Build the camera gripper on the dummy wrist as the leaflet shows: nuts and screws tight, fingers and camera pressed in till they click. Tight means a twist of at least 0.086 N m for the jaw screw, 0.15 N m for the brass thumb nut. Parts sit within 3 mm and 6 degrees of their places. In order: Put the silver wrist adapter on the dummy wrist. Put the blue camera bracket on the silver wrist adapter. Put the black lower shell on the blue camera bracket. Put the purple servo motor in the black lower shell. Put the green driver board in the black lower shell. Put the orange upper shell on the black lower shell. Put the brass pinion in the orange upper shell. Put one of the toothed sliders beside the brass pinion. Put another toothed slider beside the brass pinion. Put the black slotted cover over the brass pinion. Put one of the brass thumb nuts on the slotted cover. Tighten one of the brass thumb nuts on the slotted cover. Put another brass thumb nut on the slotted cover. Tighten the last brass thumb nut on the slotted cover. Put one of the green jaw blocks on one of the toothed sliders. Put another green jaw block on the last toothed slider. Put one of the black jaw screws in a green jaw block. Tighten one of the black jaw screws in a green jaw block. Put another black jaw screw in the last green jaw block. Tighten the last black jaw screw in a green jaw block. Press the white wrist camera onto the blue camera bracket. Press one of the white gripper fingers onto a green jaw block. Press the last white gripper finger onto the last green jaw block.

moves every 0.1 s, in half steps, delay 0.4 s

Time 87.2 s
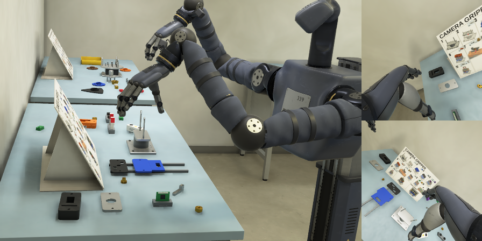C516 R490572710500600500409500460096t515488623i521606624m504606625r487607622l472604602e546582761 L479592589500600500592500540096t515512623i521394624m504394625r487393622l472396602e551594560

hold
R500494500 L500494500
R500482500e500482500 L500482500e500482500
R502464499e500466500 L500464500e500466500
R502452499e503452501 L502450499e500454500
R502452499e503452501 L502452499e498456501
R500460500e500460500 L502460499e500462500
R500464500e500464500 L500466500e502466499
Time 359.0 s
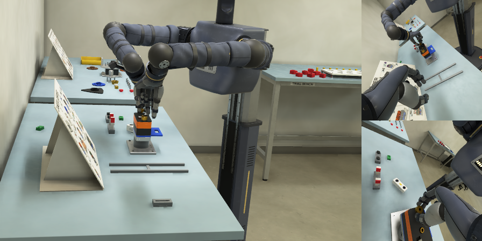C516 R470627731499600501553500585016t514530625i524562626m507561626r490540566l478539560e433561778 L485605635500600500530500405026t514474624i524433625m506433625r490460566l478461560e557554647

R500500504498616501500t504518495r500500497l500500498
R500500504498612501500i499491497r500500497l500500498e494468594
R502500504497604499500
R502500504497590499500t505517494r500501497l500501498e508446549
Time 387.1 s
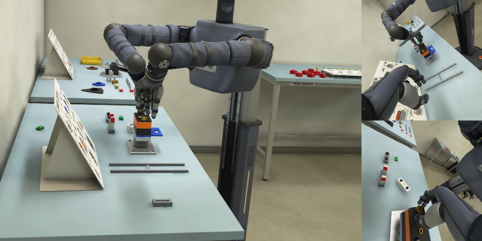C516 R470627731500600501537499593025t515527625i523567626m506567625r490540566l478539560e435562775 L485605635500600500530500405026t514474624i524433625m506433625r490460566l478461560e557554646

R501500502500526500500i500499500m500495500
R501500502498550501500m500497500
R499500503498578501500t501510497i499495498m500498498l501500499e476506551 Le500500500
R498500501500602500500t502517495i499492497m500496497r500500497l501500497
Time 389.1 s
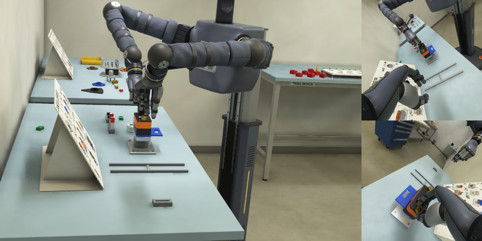C516 R469628731500600501531501405013t513532624i524561626m506560625r490541557l479540552e427543817 L485605635500600500530500405026t514474624i524433625m506433625r490460566l478461560e557554646

R509500501499608503500
R508498499499608503500e509530383
R508498499501600502500e518526384
R506498499501580502500e521520406
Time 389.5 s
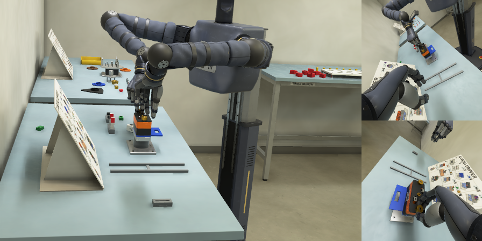C516 R469628732501600501477501403013t515533624i524562626m506560625r490543556l478541551e425552816 L484605635500600500530500405026t514474624i524433625m506433625r490460566l478461560e557554646

R506498498501562502500e519508429
R506498498501542502500e518492446
R506498498501526502500e513484464
R506498498501514502500
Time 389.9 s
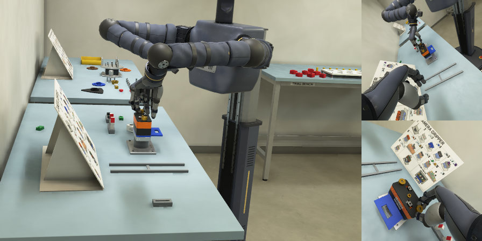C516 R469628732500600500417500444013t515533624i524562626m506560625r490543556l478541551e427559795 L485605635500600500530500405026t514474624i524433625m506433625r490460566l478461560e557554647

hold
Rt504517495i497487496l500501500
hold
Rt504514496i498488497m500494498
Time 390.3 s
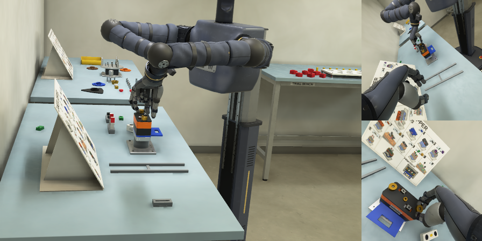C516 R470628732500600500405500470013t515533624i524562626m506560625r490543556l478541551e431559784 L485604635500600500530500405026t514474624i524433625m506433625r490460566l478461560e557554646

Rt502506498i500495498m500497499
Rt500499500i501500500m500500499l500499500
Rt500498500i500502500m500502500
R503500497500498500500t500497500i500503500m500503500
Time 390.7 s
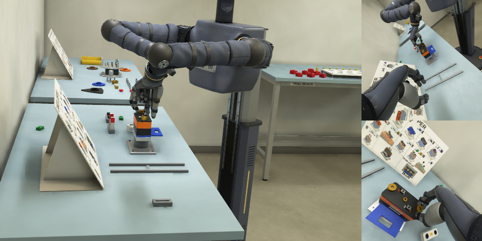C516 R470628732499600500404499471013t515533624i524563626m506560625r490543556l478542551e431559783 L485605635500600500530500405026t514474624i524433625m506433625r490460566l478461560e557554646

R502498499500494500500t500496500i499504500m500503500
R502496499500488500500m500503500
R500492500500470500500i500502500
R500490500500450500500m500501499e486472548
R499490503500424500500e478464581
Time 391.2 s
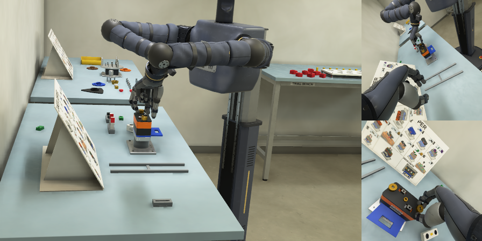C516 R470628732500600500404500470019t515530624i525565626m506564625r490543556l478541551e431559783 L485605635500600500530500405026t514474624i524433625m506433625r490460566l478461560e557554646

R499490503502402499500t500499500r500500503l500500502e476470612
R499494503502390499500i499499499r500500504l501499503e482478625
R499498503499388498500m501500501r500499503l501498506e493476616
R498498501499394498500r500498506l501499504
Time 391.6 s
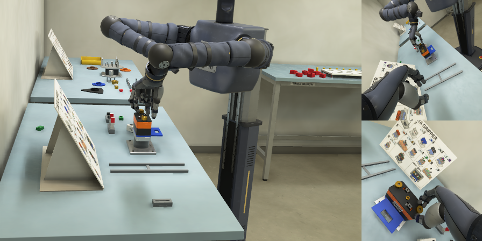C516 R470626731500600500416500445024t515528624i524568626m506566625r490543556l478541551e429556789 L485605635500600500530500405026t514474624i524433625m506433625r490460566l478461560e558554646

R500498500499404498500r500499504l500500503e511448545
R499498498499422498500l500500503
R499498498497442499500r500500502l500500502
R497500499499452498500m500501500e511468489
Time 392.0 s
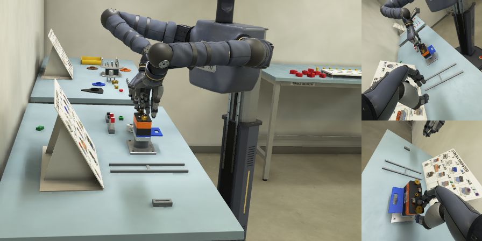C516 R470625732499600502480501402025t515527624i524567625m506566625r490542560l478539555e426550811 L485604635500600500530500405026t514474624i524433625m506433625r490460566l478461560e557554647

R497500499499454498500l501500501e499504498
R497500499500454500500r500499501
R498500501500446500500e480576515
R500500500500432500500r500499501
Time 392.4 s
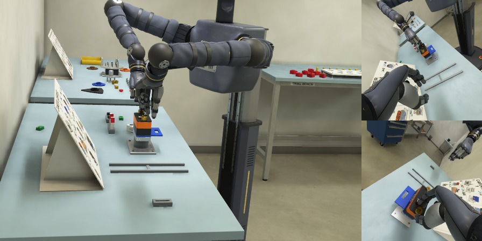C516 R470625732499600501533501406025t515527624i524567625m507566625r490541564l478539558e428539816 L485605635500600500530500405026t514474624i524433625m506433625r490460566l478461560e557554646

R500500500501416497500
R502500499499400498500
R502500499500390500500e500542419
R501500497500386500500
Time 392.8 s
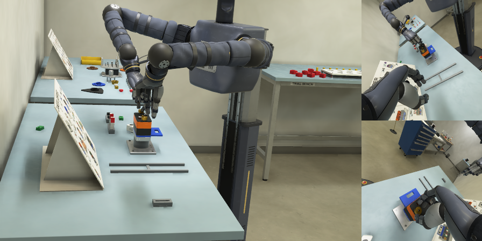C516 R469625732499600501565501424025t515527624i524567625m507567625r490540565l479539559e427545817 L485605635500600500530500405026t514474624i524433625m506433625r490460566l478461560e557554646

R501500497500386500500e516512400
R502502499500386500500
R499500498501390502500e529496400
R499502498502400504500e532478412
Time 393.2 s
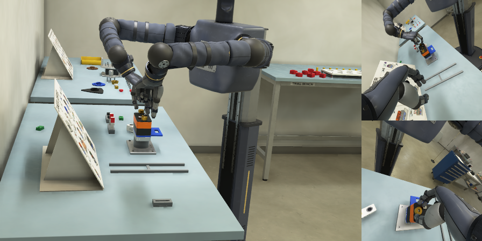C516 R469625732500600500599500488025t515527624i524567625m507567625r490540566l479539559e425559807 L485604635500600500530500405026t514474624i524433625m506433625r490460566l478461560e557554646

R500506500502416504500
R501510502501432502500
R500510500501452502500e516496467
R498510501501470502500
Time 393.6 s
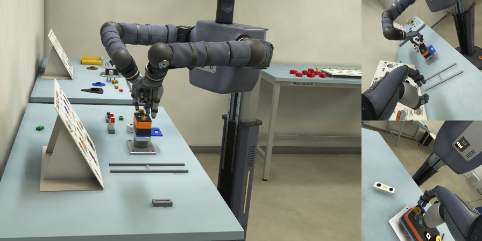C516 R470625731501600500577499564025t515527624i524567625m507567625r490540566l479539559e429561787 L485604635500600500530500405026t514474624i524433625m506433625r490460566l478461560e557554647

R498506501501484502500
hold
hold
R500500500t500504500i500497500m500495500
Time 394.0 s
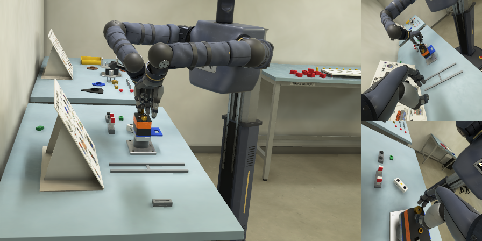C516 R470627731500600500541500591025t515527624i524567625m507567625r490540566l479539559e434559776 L485604635500600500530500405026t514474624i524433625m506433625r490460566l478461560e557554647

Rt500505500i500496500
Rt500505500i500496500m500494500
R500500500500504500500t500499500i500496500m500494500
R501500502500524500500i500496500m500494500
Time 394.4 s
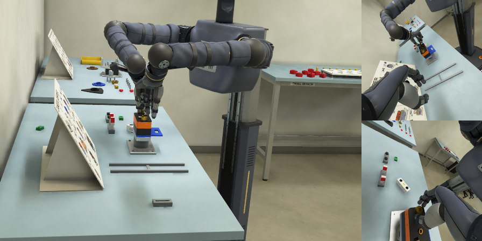C516 R470627731500600501537499593025t515527624i524567625m507567625r490540566l479539559e435559775 L485605635500600500530500405026t514474624i524433625m506433625r490460566l478461560e557554646

R501502502500550500500t500503499i500499500m500499499
R498502501498580501500t501511497i500498499m499498498r500500499l500500499e476504551
R496500502498602501500t502518495i499496498m499496497r500500497l500500497
R497498503500614500500t504519494i499493497m499493497e467500595
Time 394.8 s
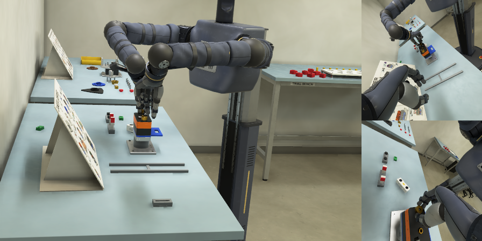C516 R470627731500600501540499592018t515529625i524563625m507561626r490540566l479539559e435559775 L485605635500600500530500405026t514474624i524433625m506433625r490460566l478461560e557554646

R500498504499616498500t505517495r500500497e472494597
R501498506500616500500i498492497r500500497l501501498
R501498508498616501500i498492498l501501498e485480607
R503498507497612499500r500500497l501501498e494468592
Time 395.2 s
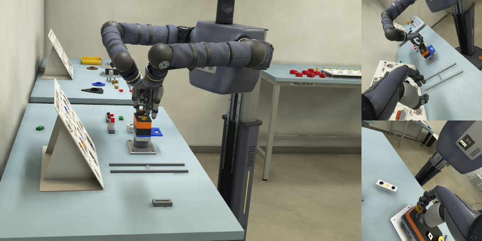C516 R470628731499600500586501551014t513532624i524562625m506559625r490540564l479539557e430561785 L485605635500600500530500405026t514474624i524433625m506433625r490460566l478461560e557554647

R503498507497604499500t506516495r500500497l500500498e502454571
R505500507500592500500e507442547
R507498506500580500500i499491497r500501498l500500498e515420515
R506498504500564500500e522406491
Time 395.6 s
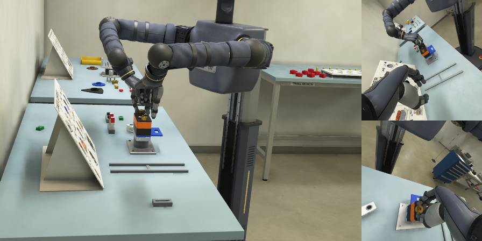C516 R469628731499600501595501468013t513532624i523562625m506559625r490540561l479540555e425558805 L485605635500600500530500405026t514474624i524433625m506433625r490460566l478461560e557554647

R507498506500550500500e522424484
R509498507500542500500r499501499l500501499e507478501
R509500507500546500500e491532519
R507500506500558500500e484552520
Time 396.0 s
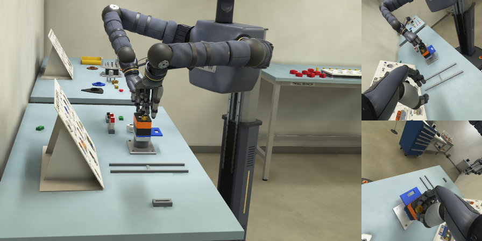C516 R469628731499600501556501417013t513533624i524562625m505559625r490540558l479540553e426546815 L485605635500600500530500405026t514474624i524433625m506433625r490460566l478461560e557554646

R509500505500572500500t508516495r500501499e485558504
R510498502498584501500e488556481
R510498502498598501500e493546444
R509498501499608503500e501538402
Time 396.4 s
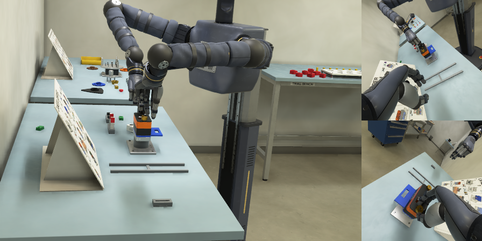C516 R469628731500600501524501403013t512533624i524562625m505559625r490541557l478541552e428540815 L484605635500600500530500405026t514474624i524433625m506433625r490460566l478461560e557554646

R508498499501608502500e511532382
R510498498501600502500t506514495i498489496r500501499e518526384
R507498497499582503500e522524404
R507498497499564503500e518520429
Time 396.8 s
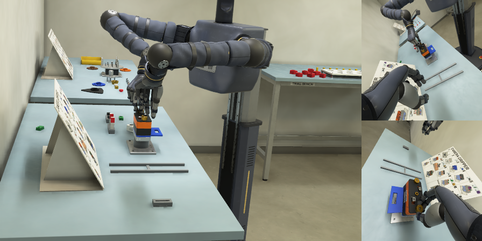C516 R469628732501600501460501408013t514533624i524563625m506559625r490542556l478541551e426551812 L484605635500600500530500405026t514474624i524433625m506433625r490460566l478461560e557554646

R506496498501544502500e517510449
R506498498501528502500e513494464
R506498498500514500500
Rt508515496
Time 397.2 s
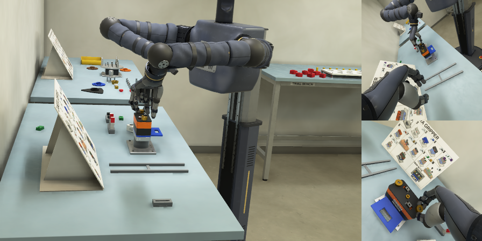C516 R469628732500600500411500453013t513533624i524562625m506559625r490543556l478541551e428557791 L485605635500600500530500405026t514474624i524433625m506433625r490460566l478461560e557554646

hold
hold
Rt508513496i498490497m500494497
Rt504506499i499496499m500497499
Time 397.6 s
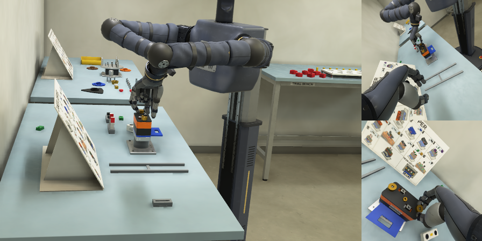C516 R470628732500600500404500471013t513533623i524563625m506559625r490543556l478541551e431558784 L485605635500600500530500405026t514474624i524433625m506433625r490460566l478461560e557554646

Rt500499500i500501500m500501500
Rt500498500i500502500m500502500
R504496498500494500500t500497500i500503500m500502500
R504494498501486502500t500496500i500503500m500503500
R502490499501468502500
R500490500500448500500i500500499m500501499
R498490501499422498500i500498500m500499499e482470584
R499492503499402498500m500499499e482470610
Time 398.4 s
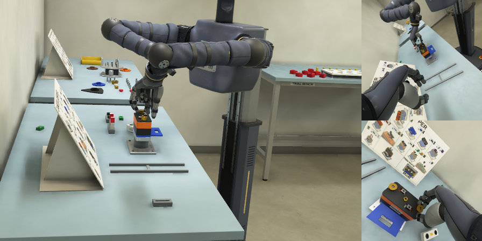C516 R470628732500600500405500469018t513531624i524566625m505563626r490543556l478541551e431557784 L485605635500600500530500405026t514474624i524433625m506433625r490460566l478461560e557554646

R499494503500394500500e484476620
R499498503500394500500t501499500i499500500m500502500r500498504l500499502
R498500501500404500500t502499500r500499504l500498505e502474580
R498502501499420498500i500501500m501502500r500498507l500499504
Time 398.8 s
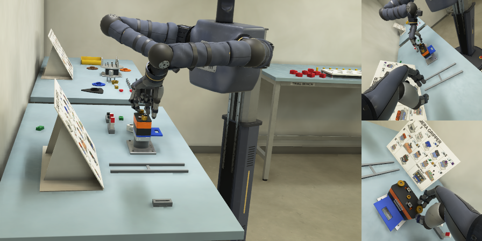C516 R470626731500600501423500436023t512528624i524567625m505565625r490543556l478541551e428553794 L485605635500600500530500405026t514474624i524433625m506433625r490460566l478461560e558554646

R499506498499440498500i500501500m501501500e508466518
R499510498499458498500r500500504l500500502
R497510499499474498500r500500502
R498506501499486498500r500500502e499502503
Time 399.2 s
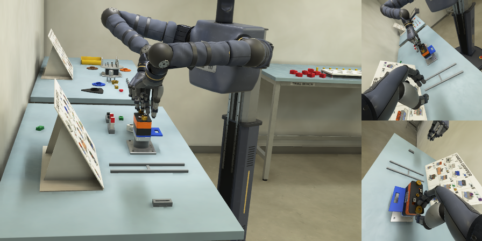C516 R470625732499600501487501401023t513528624i524566625m505566625r490541559l478540553e426548815 L485604635500600500530500405026t514474624i524433625m506433625r490460566l478461560e557554647

R500504500500494500500r500500502l501500502
Rr500500502
R500500500
R500500500500500500500l500499501
